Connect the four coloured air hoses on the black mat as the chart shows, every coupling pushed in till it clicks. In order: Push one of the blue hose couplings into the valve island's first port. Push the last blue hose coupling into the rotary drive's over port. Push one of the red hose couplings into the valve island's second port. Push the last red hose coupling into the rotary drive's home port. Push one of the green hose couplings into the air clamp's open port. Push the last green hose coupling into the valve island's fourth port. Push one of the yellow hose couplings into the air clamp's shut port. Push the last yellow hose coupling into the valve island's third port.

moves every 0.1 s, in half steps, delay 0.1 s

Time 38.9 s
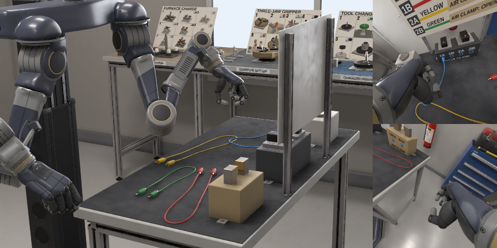C516 R425649577510597524592501461011t517529606i518565608m506543574r490540566l478539559e379641634 L532631736495597475402500519010t517471607i518435608m506457574r490460566l479461559e476632712

L501500504
hold
hold
L499498503
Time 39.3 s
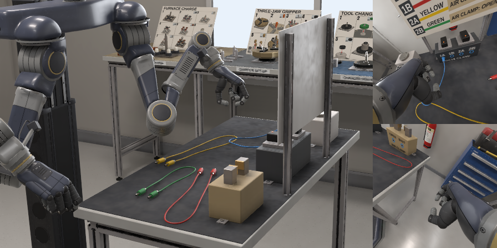C516 R425648577510597524592501461011t517529606i518565608m506543574r490540566l478539559e379641634 L533631736495597475402500519010t517471607i518435608m506457574r490460566l479461559e476632712

hold
B500503501
B501510502
B502520504
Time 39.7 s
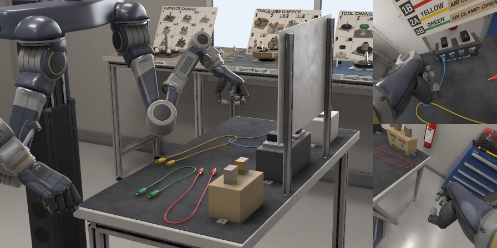C516 R426649578510596525592500461011t517529606i518565608m506543574r490540566l478539559e379641634 L533631736495597475402500519010t517471607i518435608m506457574r490460566l479461559e477632712

B503529507
B503538509
B504546511
B505552512
